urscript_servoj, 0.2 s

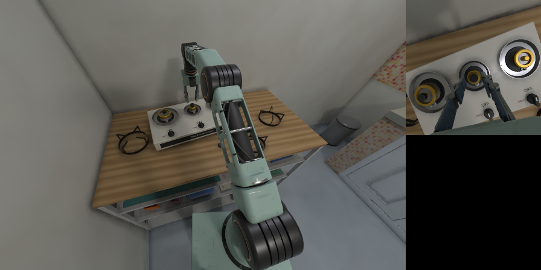R joints -14 55 2 45 -3 70 2, 724 177 1030, 18 3 -98, 24 -97 1, 44. Torso joints 379. Camera -2 132 1513, 66 -2 -75, -3 -100 0
servoj([-0.2383, 0.9637, 0.0409, 0.7788, -0.0495, 1.2198, 0.0307])
rq_move(173)
set_torso([0.379])

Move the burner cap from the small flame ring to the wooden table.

servoj([-0.2395, 0.9718, 0.0404, 0.8064, -0.0500, 1.1838, 0.0333])
